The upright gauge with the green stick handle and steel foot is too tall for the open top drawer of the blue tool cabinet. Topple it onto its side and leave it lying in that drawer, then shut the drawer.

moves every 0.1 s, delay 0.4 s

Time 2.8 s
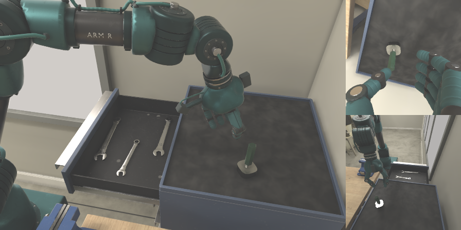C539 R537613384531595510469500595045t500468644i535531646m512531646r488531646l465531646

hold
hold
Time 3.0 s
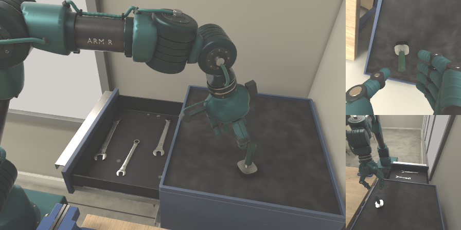C539 R539614378533594509474500597048t500466644i535533647m512533647r488533647l465533647

R501501500
R504504501t500504500i500496500m500496500r500496500l500496500
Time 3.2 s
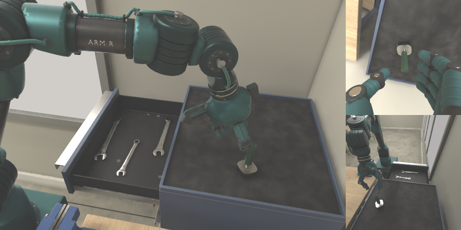C539 R539615378533594509474500597049t500466644i535533647m512533647r488533647l465533647

R509508503t500505500i500495500m500495500r500495500l500495500
R517515507i500495500m500495500r500495500l500495500
R522521508t500505500i500495500m500495500r500495500l500495500
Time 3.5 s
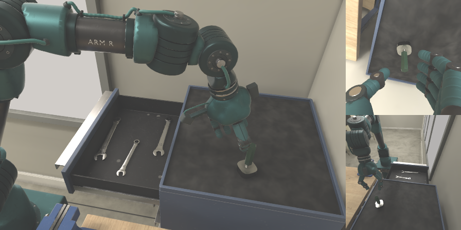C539 R539614378533594509474500597049t500466644i535533647m512533647r488533647l465533647

R521526507t500502500i500499500m500499500r500499500l500499500
R516525505t500507499i500498500m500498500r500498500l500498500
